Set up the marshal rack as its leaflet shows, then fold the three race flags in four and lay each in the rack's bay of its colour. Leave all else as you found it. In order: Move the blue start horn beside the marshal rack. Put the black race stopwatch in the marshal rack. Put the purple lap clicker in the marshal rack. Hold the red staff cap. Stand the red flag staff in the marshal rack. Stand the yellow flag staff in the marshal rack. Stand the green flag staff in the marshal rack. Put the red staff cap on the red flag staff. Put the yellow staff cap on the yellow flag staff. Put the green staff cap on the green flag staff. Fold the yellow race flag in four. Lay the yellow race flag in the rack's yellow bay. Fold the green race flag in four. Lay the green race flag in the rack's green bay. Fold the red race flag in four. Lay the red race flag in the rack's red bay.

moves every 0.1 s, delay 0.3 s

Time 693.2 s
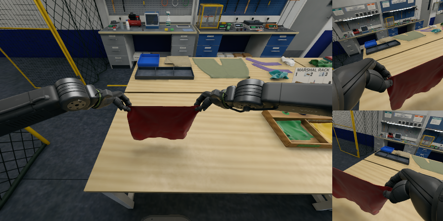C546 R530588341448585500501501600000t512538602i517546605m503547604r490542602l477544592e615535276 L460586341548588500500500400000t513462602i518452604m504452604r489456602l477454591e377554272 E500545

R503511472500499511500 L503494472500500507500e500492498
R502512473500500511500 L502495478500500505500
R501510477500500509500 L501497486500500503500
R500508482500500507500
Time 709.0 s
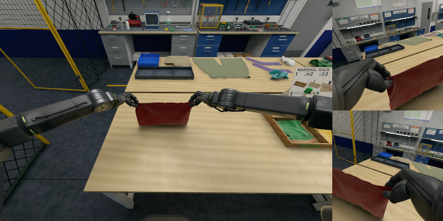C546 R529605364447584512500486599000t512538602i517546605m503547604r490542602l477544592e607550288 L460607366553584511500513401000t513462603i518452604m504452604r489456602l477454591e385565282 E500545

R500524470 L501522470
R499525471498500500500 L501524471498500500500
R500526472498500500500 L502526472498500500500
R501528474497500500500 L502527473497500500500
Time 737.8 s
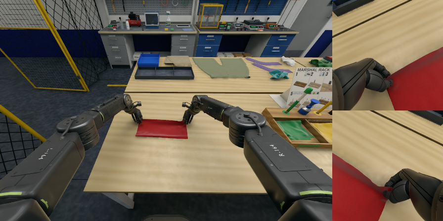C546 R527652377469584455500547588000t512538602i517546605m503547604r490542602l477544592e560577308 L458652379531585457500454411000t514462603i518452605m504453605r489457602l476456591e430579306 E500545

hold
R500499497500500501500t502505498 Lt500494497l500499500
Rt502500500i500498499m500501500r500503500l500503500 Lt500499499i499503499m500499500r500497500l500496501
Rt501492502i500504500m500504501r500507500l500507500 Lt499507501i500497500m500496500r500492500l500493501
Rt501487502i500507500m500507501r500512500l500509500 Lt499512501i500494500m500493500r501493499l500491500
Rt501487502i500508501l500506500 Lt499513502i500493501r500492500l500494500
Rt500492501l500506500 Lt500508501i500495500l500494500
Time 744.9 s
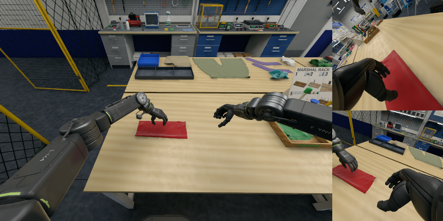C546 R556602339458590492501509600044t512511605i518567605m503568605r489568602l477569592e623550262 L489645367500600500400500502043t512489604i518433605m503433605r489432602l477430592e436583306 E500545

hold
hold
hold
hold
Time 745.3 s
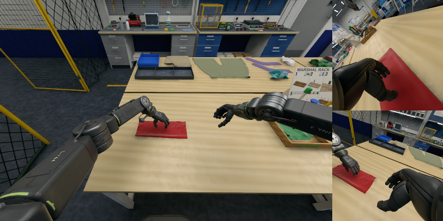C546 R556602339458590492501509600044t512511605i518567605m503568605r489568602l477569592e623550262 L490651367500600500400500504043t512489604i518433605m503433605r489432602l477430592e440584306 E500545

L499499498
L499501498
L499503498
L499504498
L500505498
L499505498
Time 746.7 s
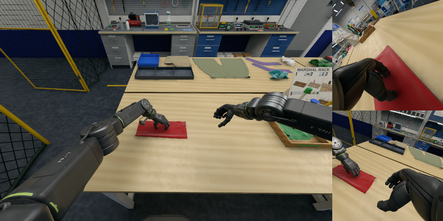C546 R556602339458590492501509600044t512511605i518567605m503568605r489568602l477569592e623550262 L491655367500600500400500504043t512489604i518433605m503433605r489432602l477430592e445586306 E500545

Lm500499501
Lt501500500
hold
hold
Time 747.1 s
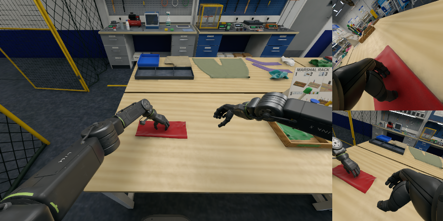C546 R556603339458590492501509600044t512511605i518567605m503568605r489568602l477569592e623550262 L491655367500600500400500504044t512489604i518433605m503433605r489432602l477430592e445586306 E500545

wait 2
L499501497
hold
Lt500498500i500502500m500501500r500502500l500501500
Lt500493500i500503500m500502500r500506500l500506500
L499501498t501486498i500507499m500504499
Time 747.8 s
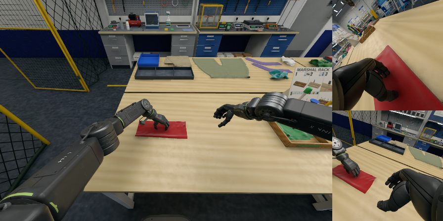C546 R556602339458590492501509600044t512511605i518567605m503568605r489568602l477569592e623550262 L491655367500600500400500504044t513489604i518433605m503433605r489432602l477430592e445586306 E500545

Lt501481497i500509499m500505499l500505499
Lt501483497i500509499m500506499r500504500l500504499
Lt501490498i500507499m500505500r500505500l500504500
L499501498t500499500i500504500m500504500r500506500l500505500
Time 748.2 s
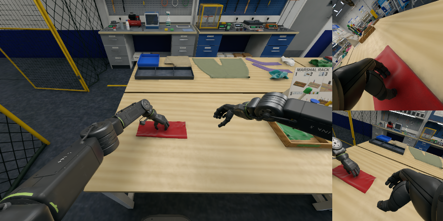C546 R556602339458590492501509600044t512511605i518567605m503568605r489568602l477569592e623550262 L491656367500600500400500504028t513478603i518438605m503436604r489438602l477436592e445586306 E500545

Lt499503501r500505500l500505500
Lt499505502m500502501r500504500l500504500
Lt499505502i500500501r500503500l500503500
L498501498i500499501
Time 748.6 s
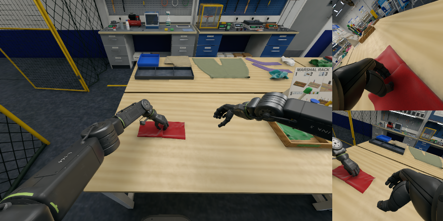C546 R556602339458590492501509600044t512511605i518567605m503568605r489568602l477569592e623550262 L491656367500600500400500504015t514470602i518444604m503442604r489444602l477442592e445586306 E500545

Lt500504501i500498501m500499501r500499500l500499500
Lt500506501i500496501m500497501r500495500l500495500
Lt500508501i500495501m500496501r500492500l500493500
Lt500508501l500494500
Lt500507500i500495500
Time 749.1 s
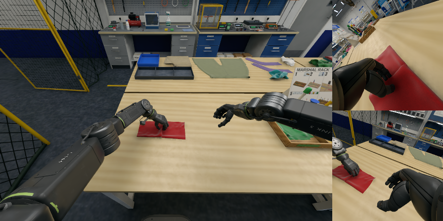C546 R556602340458590492501509600044t512511605i518567605m503568605r489568602l477569592e623550263 L491655367500600500400500504020t513475604i518444605m503442605r489445602l477443592e445586306 E500545

L499501498t500506500i500494500m500497500
Lm500497500
Lt500502501i500497501m500498501r500503500l500502500
Lt500493500i500503500m500502500r500506500l500506500
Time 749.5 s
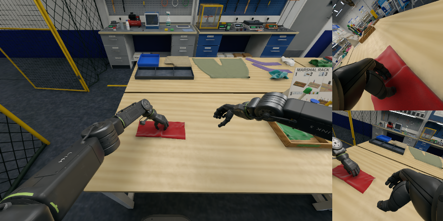C546 R556602340458590492501509600044t512511605i518567605m503568605r489568602l477569592e623550263 L491655367500600500400500504029t513482604i518440605m503440605r489439602l477437592e445586306 E500545

Lt501486497i500507499m500504499
Lt501481495i500509498m500505499
Lt501484496i500508498m500505499r500503500l500502500
L499501498i500506499m500504500l500502500
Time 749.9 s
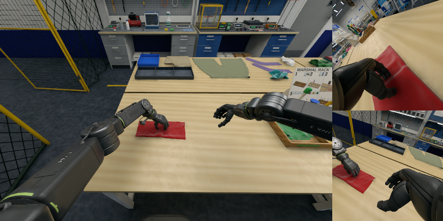C546 R556602340458590492501509600044t512511605i518567605m503568605r489568602l477569592e623550262 L491655367500600500400500504024t513478604i518441605m503441605r489443602l477442592e445586306 E500545

Li500504500m500504500r500503500l500503500
Lt500500501r500503500l500504500
L498501498t500504502i500500501r500504500l500504500
Lt500505502m500501501r500504500l500504500
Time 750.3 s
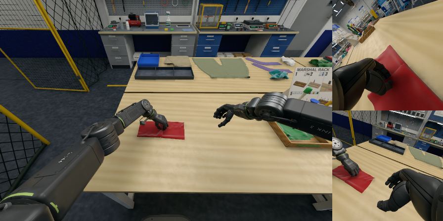C546 R556602339458590492501509600044t512511605i518567605m503568605r489568602l477569592e623550262 L491656367500600500400500504003t514463600i518449603m503447604r489446602l477445592e445586306 E500545

Lt500505502i500499501m500500501l500502500
Lt499505502i500498501r500499500l500499500
Lt499506502r500496500l500496500
Lt500500501i500499501r500501500l500501500
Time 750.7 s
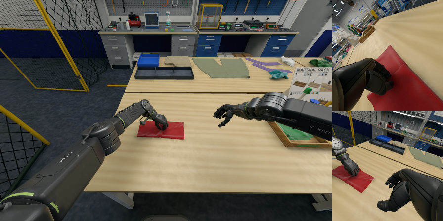C546 R556602340458590492501509600044t512511605i518567605m503568605r489568602l477569592e623550262 L491656367500600500400500504006t514467602i518450604m503448604r489451602l477449592e446586306 E500545

L498501498t500494499i500502500m500501500
Lt501488495i500505498m500503499
Lt501487495i500507498m500505499r500503500l500503500
hold
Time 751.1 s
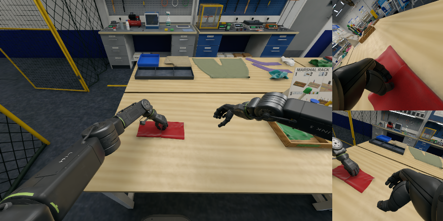C546 R556602340458590492501509600044t512511605i518567605m503568605r489568602l477569592e623550263 L491656367500600500400500504006t513468603i517450605m503448604r489450602l477449592e446586306 E500545

hold
Lt501490496
Li499507498m500503499r500502500l500501500
hold
hold
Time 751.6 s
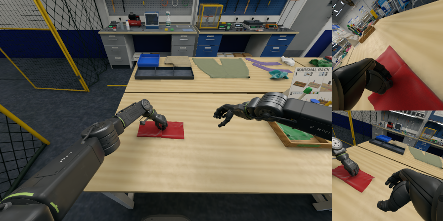C546 R556602340458590492501509600044t512511605i518567605m503568605r489568602l477569592e623550262 L491656367500600500400500504000t513464602i517451604m503451604r489453603l477453592e445586306 E500545

Lt501489496
hold
Ll500501500
Li500508498m500504499r500502499
Lt501489495
L499502498i500508497
Lt501488495i500509497l500501500
Lr500502500
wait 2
Lm501504498
hold
L498500498
L499499498
L499497498
L499495498
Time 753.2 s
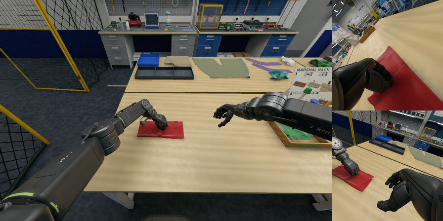C546 R556602340458590492501509600044t512511605i518567605m503568605r489568602l477569592e623550262 L491655367500600500400500504000t513464603i518452605m504452605r489455603l476454592e445586306 E500545

L499493498
L498491498
L498490498
L498489498500501500500
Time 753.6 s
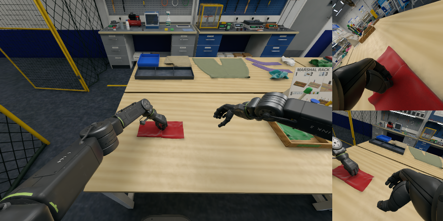C546 R556602339458590492501509600044t512511605i518567605m503568605r489568602l477569592e623550262 L491655367500600500400500504000t513464603i518452605m504452604r489455603l476454592e444586306 E500545

L499488498
L499487498
L500485498500500500500
L500483497
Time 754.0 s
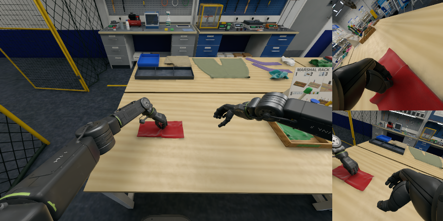C546 R556602339458590492501509600044t512511605i518567605m503568605r489568602l477569592e623550262 L491652367500600500400500505000t513464603i518452605m504452604r489455603l476454592e441585306 E500545

L500482497
L499483497
L500486498
L499490498
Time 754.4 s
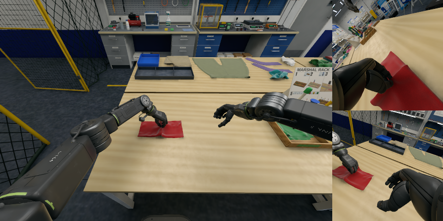C546 R556602339458590492501509600044t512511605i518567605m503568605r489568602l477569592e623550262 L491647366499600500400499505000t513464603i518452605m504452604r489455603l476454592e437583306 E500545

hold
hold
L499498499
hold
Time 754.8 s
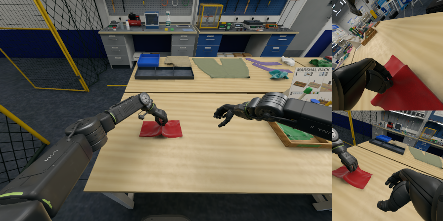C546 R556602339458590492501509600044t512511605i518567605m503568605r489568602l477569592e623550262 L491643366499600500400499505000t513464603i518452605m504452604r489455603l476454592e435582307 E500545

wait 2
L499497498
L499494498
L499490498
L499487499
L499484499
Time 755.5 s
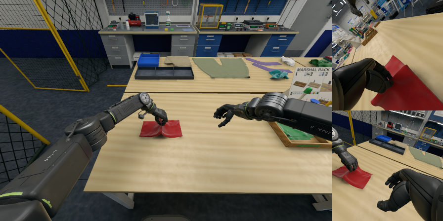C546 R556602339458590492501509600044t512511605i518567605m503568605r489568602l477569592e623550262 L491643366500600500400499505000t513464603i518452605m504452604r489455603l476454592e435582307 E500545

L499483498
L500481497
L500481497
L500480498e494488502
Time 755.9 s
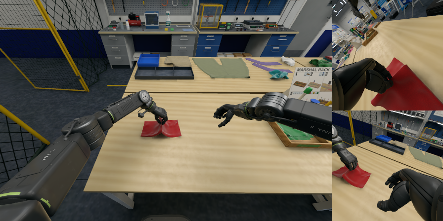C546 R556602339458590492501509600044t512511605i518567605m503568605r489568602l477569592e623550262 L491638366499600500400499505000t513464603i518452605m504452604r489455603l476454592e433580307 E500545

L500481497
L500480497
L500479496
L499478496
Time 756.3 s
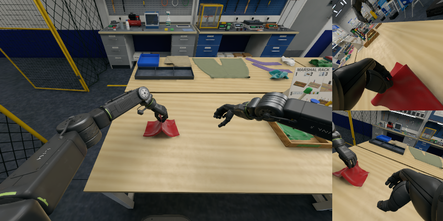C546 R556602339458590492501509600044t512511605i518567605m503568605r489568602l477569592e623550262 L491633366499600500400499505000t513464603i518452605m504452604r489455603l476454592e430577308 E500545

L499477495
L499476494
L499476492
L499475492
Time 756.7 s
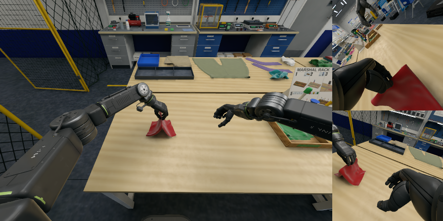C546 R556603339458590492501509600044t512511605i518567605m503568605r489568602l477569592e623550262 L491627365499600500400499505000t513464603i518452605m504452604r489455603l476454592e427574308 E500545

L500475492
L500474491
L500474491
L500472490
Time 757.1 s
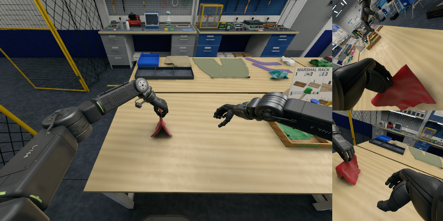C546 R556602339458590492501509600044t512511605i518567605m503568605r489568602l477569592e623550262 L492619363499600500400499505000t513464603i518452605m504452604r489455603l476454592e424571308 E500545

L500471490
L500470488e491484500
L500470488
L499474488
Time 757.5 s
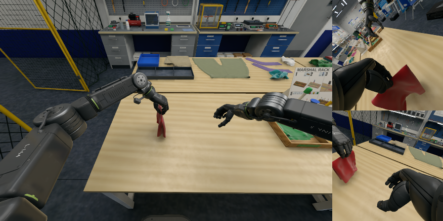C546 R556603339458590492501509600044t512511605i518567605m503568605r489568602l477569592e623550262 L492610360499600500400499505000t513464603i518452605m504452604r489455603l476454592e421568308 E500545

L498480490
L498488492
hold
hold
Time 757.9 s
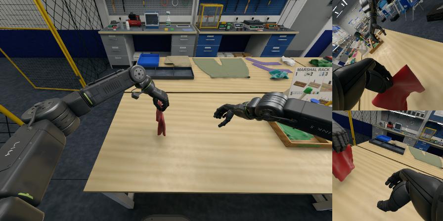C546 R556602339458590492501509600044t512511605i518567605m503568605r489568602l477569592e623550262 L492601357499600501400499505000t513464603i518452605m504452604r489455603l476454592e418563307 E500545

hold
hold
hold
hold
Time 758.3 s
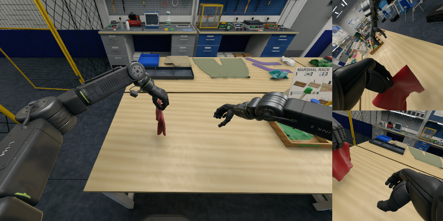C546 R556602339458590492501509600044t512511605i518567605m503568605r489568602l477569592e623550262 L492600356499600500400499505000t513464603i518452605m504452604r489455603l476454592e417563307 E500545

hold
hold
hold
hold
